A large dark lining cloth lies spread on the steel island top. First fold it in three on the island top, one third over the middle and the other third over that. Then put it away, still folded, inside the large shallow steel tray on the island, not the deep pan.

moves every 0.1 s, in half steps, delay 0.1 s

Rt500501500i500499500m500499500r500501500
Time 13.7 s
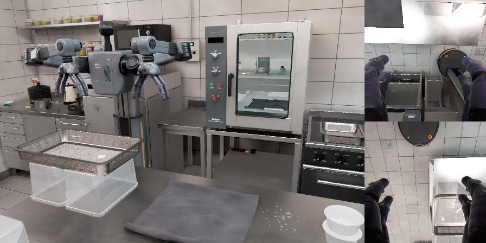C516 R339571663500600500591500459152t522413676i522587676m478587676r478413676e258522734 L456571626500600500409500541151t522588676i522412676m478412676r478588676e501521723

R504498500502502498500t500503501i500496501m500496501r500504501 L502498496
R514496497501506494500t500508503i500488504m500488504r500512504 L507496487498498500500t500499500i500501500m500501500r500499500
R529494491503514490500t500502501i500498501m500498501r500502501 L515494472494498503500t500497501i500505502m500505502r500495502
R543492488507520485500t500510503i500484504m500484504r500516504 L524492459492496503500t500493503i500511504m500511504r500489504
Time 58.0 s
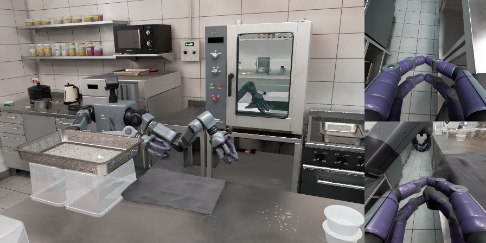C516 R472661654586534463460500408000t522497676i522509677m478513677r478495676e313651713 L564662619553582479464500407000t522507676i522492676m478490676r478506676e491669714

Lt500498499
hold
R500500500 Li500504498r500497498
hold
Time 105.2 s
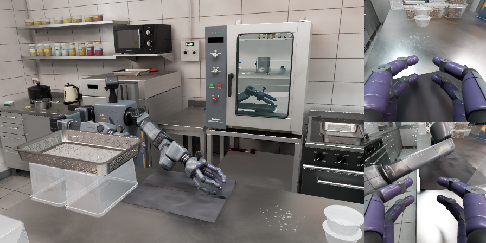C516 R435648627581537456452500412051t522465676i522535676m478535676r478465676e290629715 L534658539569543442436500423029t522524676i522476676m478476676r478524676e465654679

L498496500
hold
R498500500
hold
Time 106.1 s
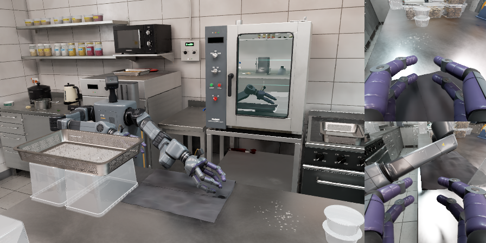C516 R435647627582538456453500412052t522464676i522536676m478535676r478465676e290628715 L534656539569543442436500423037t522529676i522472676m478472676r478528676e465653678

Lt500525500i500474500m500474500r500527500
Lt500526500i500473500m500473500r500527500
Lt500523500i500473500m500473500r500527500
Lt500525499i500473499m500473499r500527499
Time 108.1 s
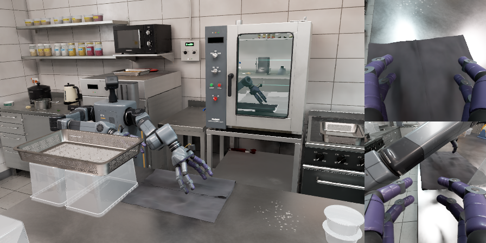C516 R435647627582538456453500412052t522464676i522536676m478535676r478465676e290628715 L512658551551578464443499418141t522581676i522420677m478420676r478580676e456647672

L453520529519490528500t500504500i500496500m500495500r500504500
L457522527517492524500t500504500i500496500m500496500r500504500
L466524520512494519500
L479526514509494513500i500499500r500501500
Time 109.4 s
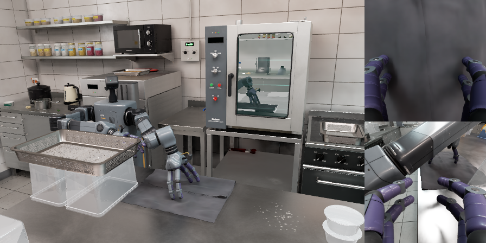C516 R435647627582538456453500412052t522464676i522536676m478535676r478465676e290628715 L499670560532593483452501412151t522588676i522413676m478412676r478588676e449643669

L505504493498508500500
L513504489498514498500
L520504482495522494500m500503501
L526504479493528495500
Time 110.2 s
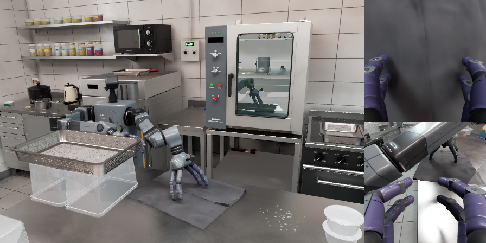C516 R435647628582538456453500412052t522464676i522536676m478535676r478465676e290628715 L505670553530591470428501431151t522588676i522413676m478412676r478588676e452643670

L513504474491532495500r500498501e524514514
L510504477491532495500
L504504479491532495500
L498504484492532497500m500502502
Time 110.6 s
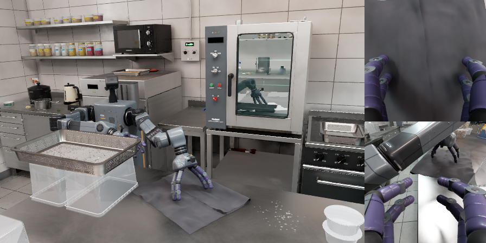C516 R435647628582538456453500412052t522464676i522536676m478535676r478465676e290628715 L506669548524588459414500449151t522588676i522413676m478413676r478587676e455644672

L495504488492532497500r500499500
L487504491490532497500
L483506496490534497500
L480506500490534499500
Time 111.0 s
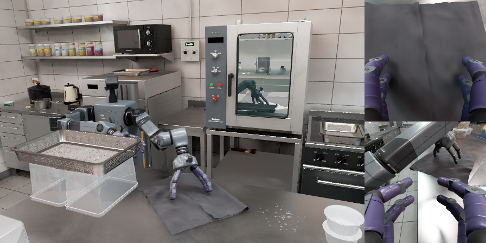C516 R435647628582538456453500412052t522464676i522536676m478535676r478465676e290628715 L504669546516584449404500471151t522588676i522413676m478411676r478586676e460649675

L478506504490532499500m500504501
L479506506490532499500
L479506506490534501500
L479506508490534501500r500501500
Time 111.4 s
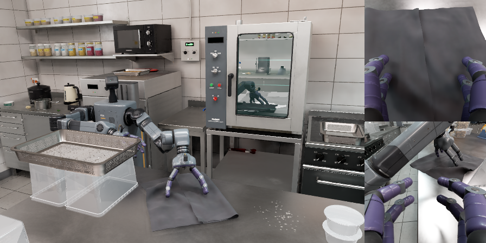C516 R435647628582538456453500412052t522464676i522536676m478535676r478465676e290628715 L499669547504580440400501494151t522588676i522413676m478412676r478587676e466657681

L481506510492532501500m500504501e523518524
L483506510492532503500e520512520
L485506508490534503500
L486504505490534503500m500503501r500499500
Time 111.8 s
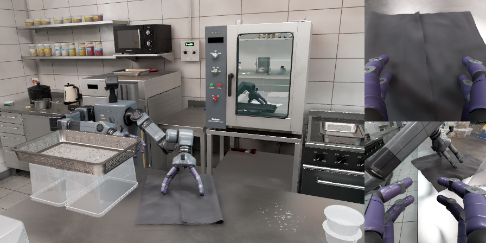C516 R435647628582538456453500412052t522464676i522536676m478535676r478465676e290628715 L494669549489576436401501517151t522588676i522413676m478413676r478588676e471661685

L488504503490532503500
L490506503490532505500
L494506501492534505500m500502501
L498506498492532505500
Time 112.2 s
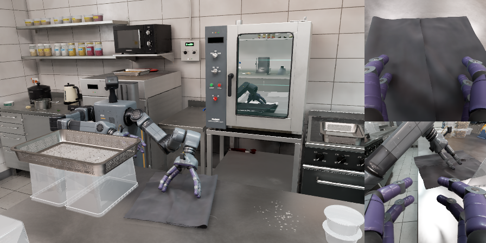C516 R435647628582538456453500412052t522464676i522536676m478535676r478465676e290628715 L491668549472571435408501540151t522588676i522413676m478413676r478587676e472662686

L500506498492530505500
L500506498494526505500m500502501
L500506498496520504500
L500506500498512502500
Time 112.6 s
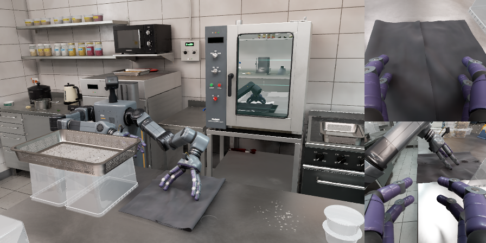C516 R435647628582538456453500412052t522464676i522536676m478535676r478465676e290628715 L491668549457566438418501557151t522588676i522413676m478413676r478588676e471654683

Lm500502501
hold
hold
L500498500
L500488500502498500500m500501501
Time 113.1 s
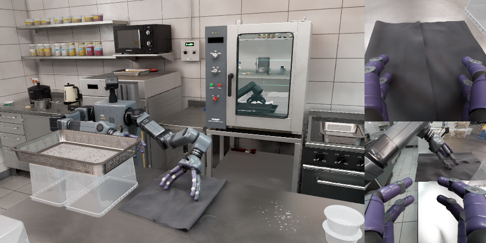C516 R435647628582538456453500412052t522464676i522536676m478535676r478465676e290628715 L491668549455566439420501560151t522588676i522413676m478413676r478587676e470652682

L500476500504492500500m500501500
L498468502504488500500m500499499
L498472502506482497500
L500484500510474497500
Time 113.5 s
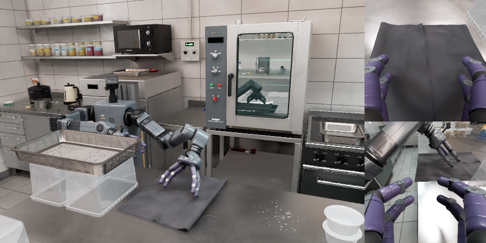C516 R435647627582538456453500412052t522464676i522536676m478535676r478465676e290628715 L491663549460568438416499554151t522588676i522413676m478414676r478587676e470652682

L498494496510468499500m500499500
L497500494510466499500
L498500496512466497500
L498498498512466497500
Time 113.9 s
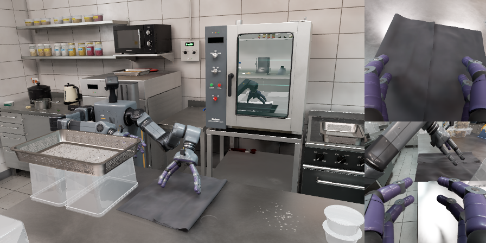C516 R435647627582538456453500412052t522464676i522536676m478535676r478465676e290628715 L491662548476573436405497532151t522588676i522413676m478412676r478587676e470656683

L498498496512466497500
L500500496512468497500
L500500496512468497500
L498502496512466497500
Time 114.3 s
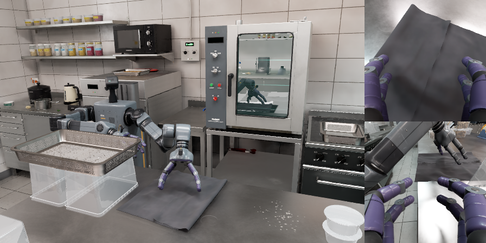C516 R435647627582538456453500412052t522464676i522536676m478535676r478465676e290628715 L492663548494579440400497507151t522588676i522413676m478413676r478587676e468657682

L498502496510466497500
L498502496510468497500
L500510496510474499500
L500520496508482499500e487490491
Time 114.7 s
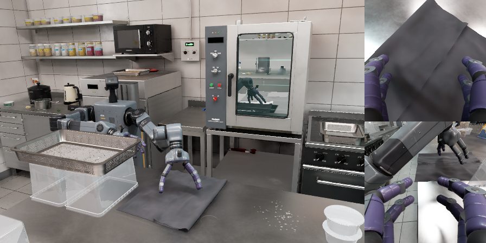C516 R435647627582538456453500412052t522464676i522536676m478535676r478465676e290628715 L492664547509584447402499482151t522588676i522413676m478413676r478587676e463654678

L500526498504488500500
L500526500
L502520500498502498500
L504510500496510498500
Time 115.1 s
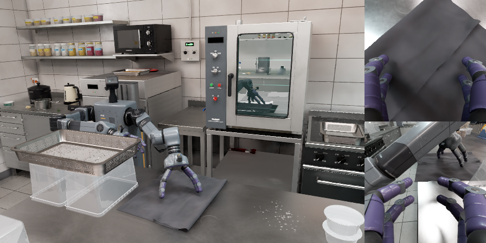C516 R435647627582538456453500412052t522464676i522536676m478535676r478465676e290628715 L492669547513585450403500475151t522588676i522413676m478412676r478587676e462654677

L506504497494518499500
L511504493490526499500
L517504492488530499500
L521504490488532501500
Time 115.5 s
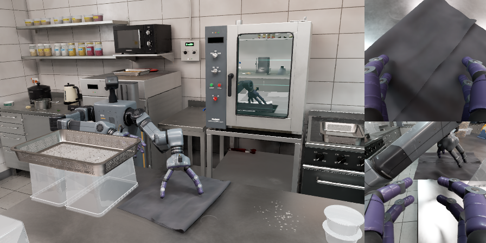C516 R435647627582538456453500412052t522464676i522536676m478535676r478465676e290628715 L494669546507582443401501489151t522588676i522413676m478412676r478588675e465656679

L523504488488532501500
L525504485488532501500m500502500
L521504486488532501500
L519504488488528503500r500498501
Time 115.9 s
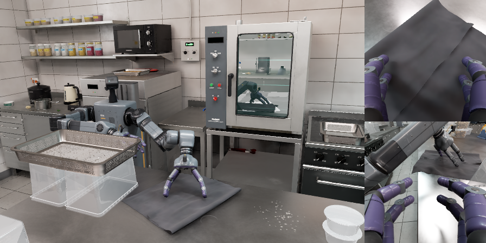C516 R435647628582538456453500412052t522464676i522536676m478535676r478465676e290628715 L498669543492577437401501512151t522588676i522413676m478412676r478589675e467654680

L513504493490522503500m500501501
L508504495494514501500
L504504498498508500500r500498501
hold
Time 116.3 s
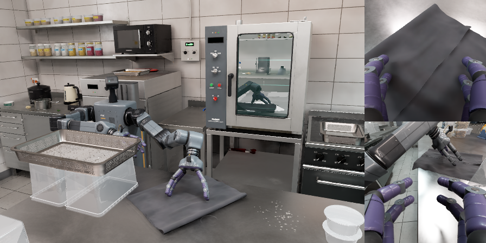C516 R435647628582538456453500412052t522464676i522536676m478535676r478465676e290628715 L500669541483573434403501526151t522588676i522413676m478412676r478588676e467650679

hold
Lr500498501
L500500498
L500492500500500500500
L500482500502496500500r500498501
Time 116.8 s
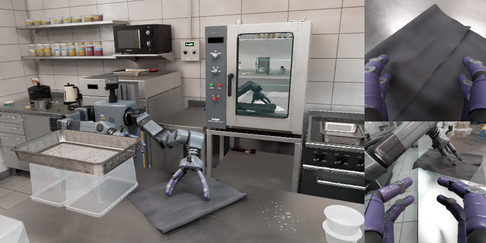C516 R435647628582538456453500412052t522464676i522536676m478535676r478465676e290628715 L500668541482573434404500526151t522588676i522413676m478413676r478588676e467649679

L500472500502492500500r500500499
L500468500504486500500m500499500r500501499
L500478500506476499500
L500490500508468501500
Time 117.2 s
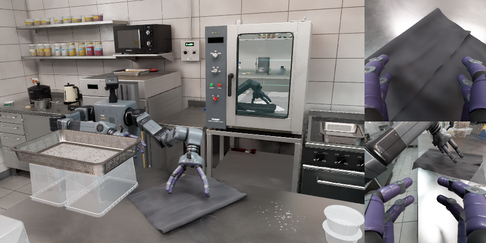C516 R435647627582538456453500412052t522464676i522536676m478535676r478465676e290628715 L501664541486575435402500520151t522588676i522413676m478413676r478586676e466647678

L498498498508466501500
L500500498508464499500
L500500498510464499500
L500498498508466499500
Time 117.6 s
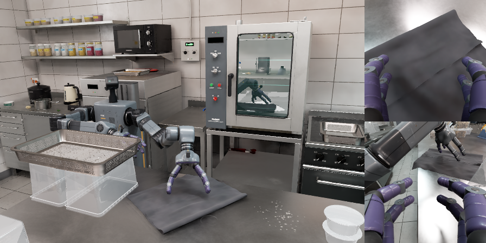C516 R435647627582538456453500412052t522464676i522536676m478535676r478465676e290628715 L502663541502579438400499495151t522588676i522413676m478412676r478587676e463648677

L500502496508466499500
L500508498508470499500
L498518498506478501500
L500524500504486500500
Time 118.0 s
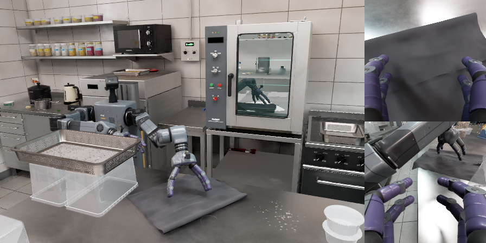C516 R435647627582538456453500412052t522464676i522536676m478535676r478465676e290628715 L502664541517582446405500470151t522588676i522413676m478412676r478587676e457644673

L502526500502492500500
L504522500500500500500
L506512497498508500500
L506504497498514498500m500501500
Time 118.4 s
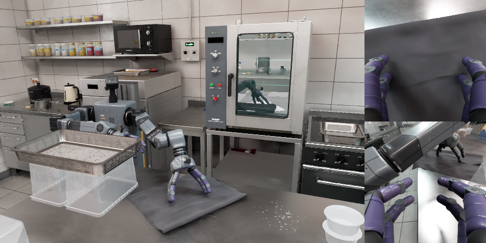C516 R435647627582538456453500412052t522464676i522536676m478535676r478465676e290628715 L503669541520583449407500464151t522588676i522413676m478412676r478587676e456645672

L508504497496522498500
L508504497494528501500e526508515
L506504499494530501500m500501500
L500504502496530500500
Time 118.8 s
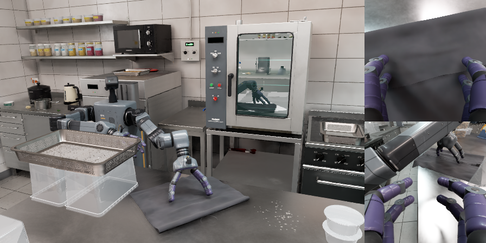C516 R435647627582538456453500412052t522464676i522536676m478535676r478465676e290628715 L504669540513582444402500478151t522588676i522413676m478411676r478588675e459646674

L492504505496530500500m500502501
L489504507498530500500r500500501
L483504510500530500500
L477504510502530500500m500503501
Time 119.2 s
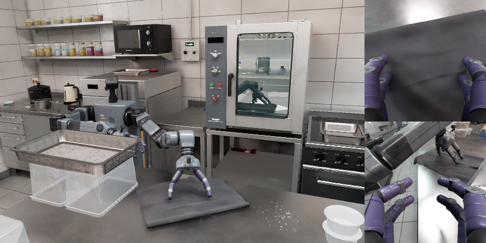C516 R435647627582538456453500412052t522464676i522536676m478535676r478465676e290628715 L502669541501580440400501499151t522588676i522413676m478412676r478588676e463647676

L471504513502530500500
L467504515502530500500r500499500
L466506518502530500500
L466506518502530500500
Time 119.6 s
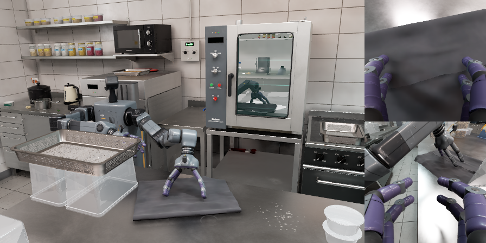C516 R435647627582538456453500412052t522464676i522536676m478535676r478465676e290628715 L496669544489581442402501520151t522588676i522413676m478413676r478588676e464648677

L468506517502532500500
L470506517502530500500
L474504517498528502500
L477504512496526502500
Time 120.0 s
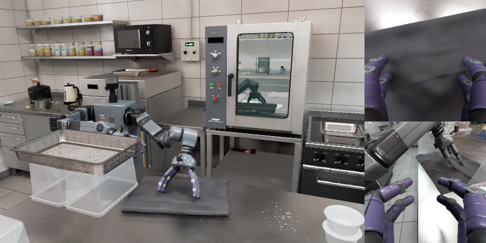C516 R435647628582538456453500412052t522464676i522536676m478535676r478465676e290628715 L489669548477581447409500541151t522588676i522413676m478412676r478587676e465649678

L483504510498520502500
L488504505498512502500
hold
L496504500500502500500
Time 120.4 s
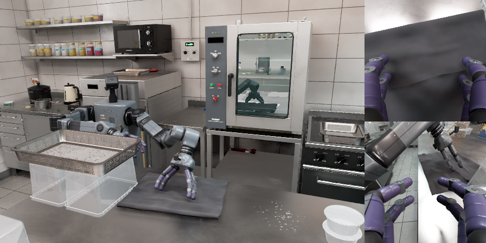C516 R435647627582538456453500412052t522464676i522536676m478535676r478465676e290628715 L486669550468580449415500553151t522588676i522413676m478412676r478587676e466650679

hold
hold
L496504498500502500500
L494504497498504502500
L491504493494506505500
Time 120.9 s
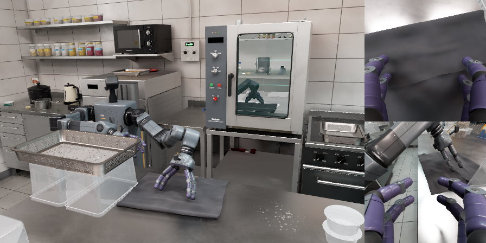C516 R435647627582538456453500412052t522464676i522536676m478535676r478465676e290628715 L485669550468580449415500553151t522588676i522413676m478412676r478587676e466650679

R500500500 L491504491492508505500r500501499
L491504491492508505500m500503501
L489504489492508505500
L489504491494508505500
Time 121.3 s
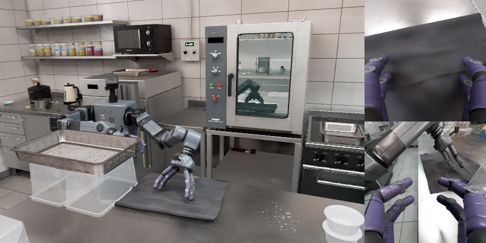C516 R435647628582538456453500412052t522464676i522536676m478535676r478465676e290628715 L484669548463576446418501558151t522588676i522413676m478413676r478588675e466649678

L493504495496506504500m500502501
Lr500499501
L498504498
hold
hold
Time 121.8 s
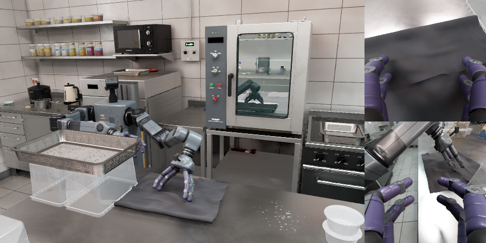C516 R435647628582538456453500412052t522464676i522536676m478535676r478465676e290628715 L483669547460574446420501560151t522588676i522413676m478413676r478588676e465648678

L498496500t500499500i500501500r500498500
L500488500500498500500t500496500i500503500m500504500r500496500
L504474502500494500500t500492503i500511504m500511504r500488504
L509464505500490502500t500497500i500502499m500501499r500497500
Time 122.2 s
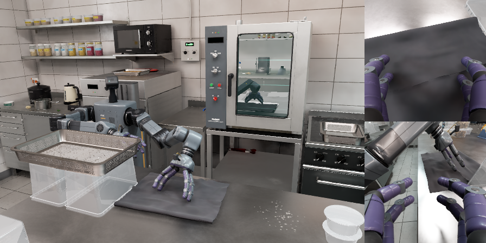C516 R435648627582538456453500412052t522464676i522536676m478535676r478465676e290628715 L483667547461574446419500559151t522585676i522415676m478416677r478584676e465648678

L517466508498484500500t500497501i500505501m500505501r500494501
L525478507498478500500t500489502i500517503m500517503r500482503e527524523
L531488507498474500500t500498499i500502499m500501499r500499499
L535492506498470500500t500500498m500498497r500502497
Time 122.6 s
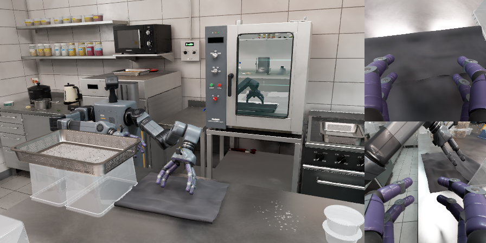C516 R435647628582538456453500412052t522464676i522536676m478535676r478465676e290628715 L488661548469574440412501547129t522576678i522428679m478428679r478571679e468651680

L533492509498470502500t500501498i500495497m500494497r500506497
L533490509496470500500t500497499i500500498m500500498r500500498
L533492509496470500500t500495499i500503499m500503499r500497499
L533494507498472500500t500494500i500504500m500504500r500496500
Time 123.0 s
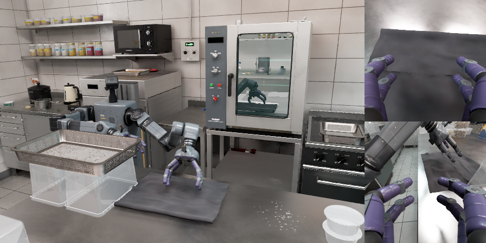C516 R435647627582538456453500412052t522464676i522536676m478535676r478465676e290628715 L496659550483572433403501526131t522575676i522425676m478425676r478575676e473657686

L533492507498472500500i500505500m500505500r500496500
L533492507498470500500t500495502i500509502m500509502r500490502
L533494507498470500500t500501500i500502500m500503500r500497500
L533492507498470500500t500499500i500504500m500504500r500496500
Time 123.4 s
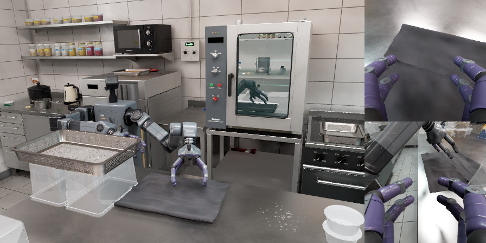C516 R435647627582538456453500412052t522464676i522536676m478535676r478465676e290628715 L504658551498571430400500503118t522569677i522432677m478432677r478567677e475660689

L533492507498470498500t500499499i500502499r500498499
L533492507498470498500t500493499i500503499m500503499r500496499
R500500500 L533494507498470500500t500496500i500504500m500504500r500496500
R502502496 L533496509498470498500t500496500i500504500m500504500r500495500
